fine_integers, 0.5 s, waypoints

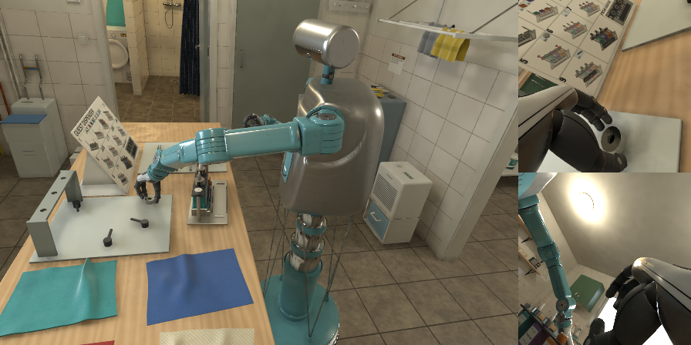R 332 -189 204, 40 84 -37, 16 33 93, 22, tips 17 21 106, 17 73 108, 6 44 74. L 625 134 30, 0 0 -100, -94 35 0, 45, tips 15 -17 124, 24 -77 125, 7 -77 125. Base. Camera 143 1079 740, 7 -87 -49, -99 -13 8
33207,-18946,20392,5420,23515,15925,2219,1688,2091,10621,1669,7250,10795,629,4371,7405,62467,13443,3025,-17884,25786,3,4521,1518,-1690,12444,2376,-7704,12544,651,-7718,12532,0,0,0

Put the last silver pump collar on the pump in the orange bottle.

33233,-18917,20407,5419,23518,15921,2227,1682,2086,10619,1667,7255,10790,630,4372,7417,62467,13443,2225,-17867,25789,-1,4410,1518,-1902,12457,2378,-7461,12543,651,-7464,12540,-14,-18,4
